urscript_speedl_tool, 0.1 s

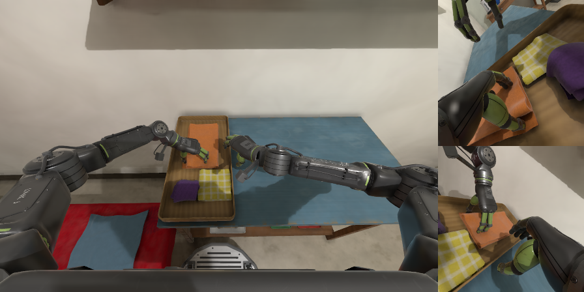R 52 520 368, -20 94 28, -53 -34 77, 70, tips 15 4 125, 21 89 126, 4 89 125, -12 90 121, -28 91 109. L -110 625 410, 9 100 1, -100 9 -3, 81, tips 15 2 125, 24 -94 125, 7 -94 125, -10 -40 66, -21 -39 59. Base. Head 0 51. Camera 1411, 0 78 62, 100 0 0

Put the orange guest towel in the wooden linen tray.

speedl(in_tool([0.000, 0.000, 0.000, 0.00, 0.00, 0.00]), a=5) # right
rq_move(67) # right
set_thumb([0.000, 0.000, 0.000]) # right
set_index([0.000, 0.000, 0.000]) # right
set_middle([0.000, 0.000, 0.000]) # right
set_ring([0.000, 0.000, 0.000]) # right
set_little([0.000, 0.000, 0.000]) # right
speedl(in_tool([0.000, -0.014, 0.003, 0.00, 0.00, 0.00]), a=5) # left
rq_move(27) # left
set_thumb([0.000, 0.000, 0.000]) # left
set_index([0.000, -0.015, 0.000]) # left
set_middle([-0.005, -0.011, 0.000]) # left
set_ring([0.000, 0.000, 0.000]) # left
set_little([0.000, 0.000, 0.000]) # left
set_base([0.000, 0.000, 0.00])
set_head([0.00, 0.00])
